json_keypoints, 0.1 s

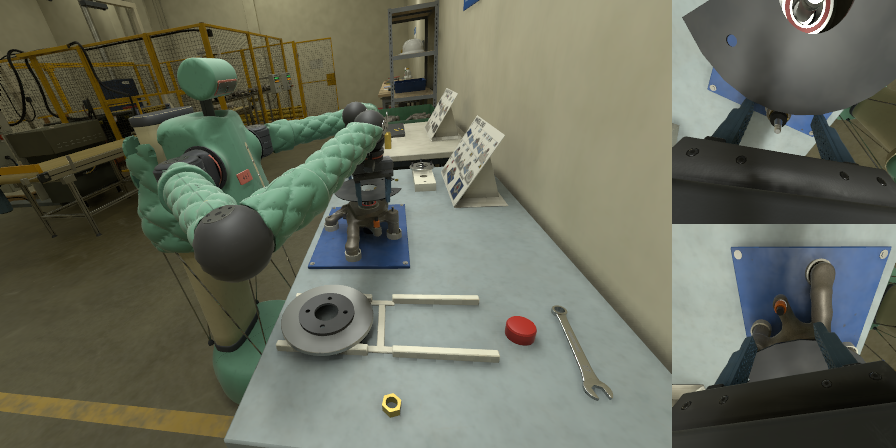R 620 -146 177, -1 3 -100, -96 -27 1, 72. L 552 75 178, 2 -3 -100, -95 -31 -1, 72. Base. Camera 729 -973 535, -24 86 -45, 97 21 -12
{"right": {"points": [622.0, -149.1, 297.3, 664.6, -133.4, 177.0, 575.9, -158.5, 177.6]}, "left": {"points": [550.2, 78.1, 297.8, 508.4, 60.5, 177.5, 596.3, 88.7, 178.2]}, "base": [0.0, 0.0, 0.000]}

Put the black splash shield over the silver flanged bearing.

{"right": {"points": [620.6, -145.7, 276.0, 662.9, -127.5, 156.1, 574.6, -152.1, 156.2]}, "left": {"points": [550.2, 75.4, 275.4, 508.7, 55.2, 155.5, 596.2, 83.7, 155.7]}, "base": [0.1, 0.0, 0.000]}
